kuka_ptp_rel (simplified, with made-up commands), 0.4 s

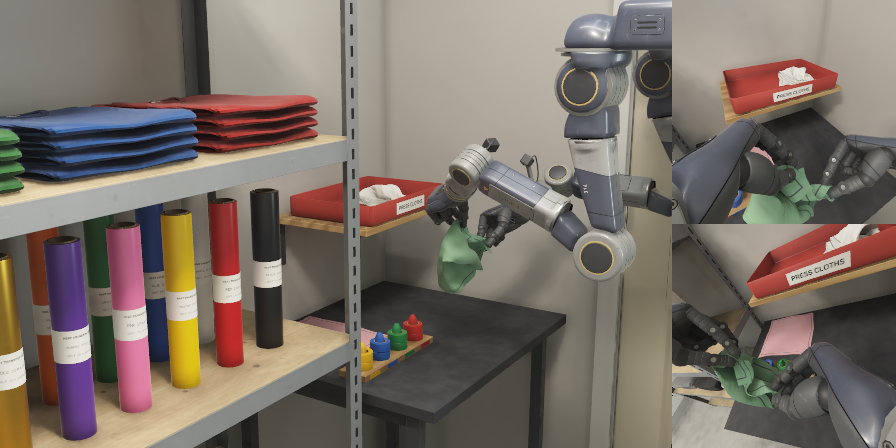R joints 3 -13 -10 107 42 -56 22, 387 2 1022, -8 84 -54, 98 -4 -21, 0, tips 15 36 125, 24 50 126, 4 49 127, -10 42 56, -22 42 51. L joints -1 -4 3 117 36 -73 4, 417 70 1080, -1 -58 -81, -99 13 -8, 0, tips 15 -38 125, 25 -49 125, 8 -52 126, -10 -43 56, -22 -42 51. Torso joints 773. Base. Camera -461 1659 1490, 59 -77 -22, -80 -61 -2

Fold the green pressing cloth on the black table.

R: PTP_REL {A1 -1.39, A2 3.76, A3 -0.52, A4 7.37, A5 -10.93, A6 -6.99, A7 2.28}
R: SET_ring({ring_x 0.2, ring_y 1.9, ring_z -1.1})
L: PTP_REL {A1 1.37, A2 -0.73, A3 1.40, A4 -2.05, A5 5.35, A6 0.52, A7 -2.73}
